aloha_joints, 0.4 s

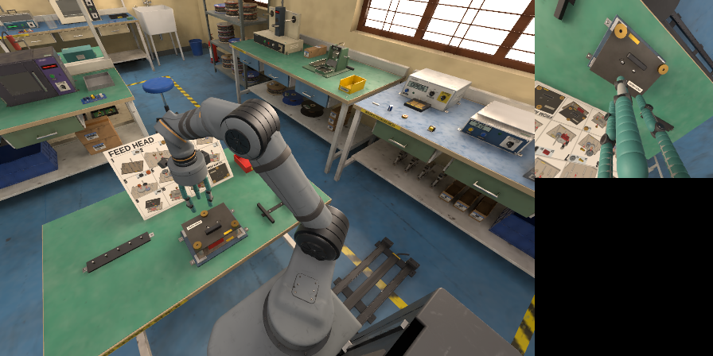R joints 59 -84 32 85 -21 74 105, 510 43 163, 0 1 -100, -98 18 0, 51. Torso joints 728. Base. Camera 6 122 763, 56 -40 -72, -58 -81 0
[1.024, -1.469, 0.556, 1.475, -0.358, 1.299, 1.834, 0.40, 0.728, 0.000, 0.000, 0.000]

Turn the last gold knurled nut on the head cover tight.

[1.065, -1.583, 0.361, 1.615, -0.391, 1.380, 1.880, 0.46, 0.728, 0.000, 0.000, 0.000]
